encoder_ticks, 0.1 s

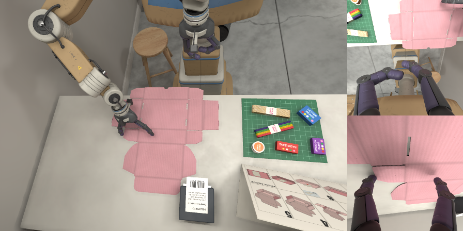R joints 77 40 -108 87 -42 -20 43, 485 -275 824, 37 11 -92, -1 99 12, 126, tips 0 -74 146, 0 74 146. L joints 125 -9 -97 98 -72 32 -69, 284 -4 1089, 0 0 -100, 0 -100 0, 0, tips 0 0 146, 0 -11 108. Torso joints 553. Base. Camera 659 20 1573, -33 -16 -93, -8 99 -15
2929,2500,814,3043,1573,1824,2534,126,0,-74,146,0,74,146,3473,1944,944,3167,1233,2409,1258,0,0,0,146,0,-11,108,553,0,0,2048

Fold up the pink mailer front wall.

2942,2516,822,3084,1552,1812,2554,126,0,-73,147,0,74,147,3473,1944,945,3168,1233,2409,1259,0,0,0,146,0,-11,109,553,0,0,2048
